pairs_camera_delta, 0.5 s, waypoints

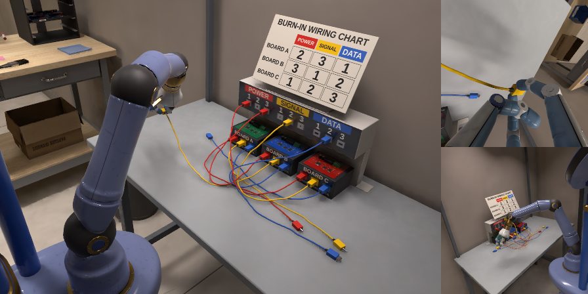R -195 -124 1254, -26 46 85, -37 -86 35, 22, tips 0 28 101, 14 4 144, -14 4 144. Base. Camera 1569, 3 -85 -53

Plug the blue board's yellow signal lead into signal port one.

position x=+87 y=-6 z=-54 rotation rx=-0.2 ry=+17.7 rz=+10.6 grip=-15 thumb thumb_x=+0 thumb_y=+0 thumb_z=+0 index index_x=-16 index_y=-1 index_z=-8 middle middle_x=+16 middle_y=-2 middle_z=-8 | base forward=+0 left=+0 turn_left=+0.0
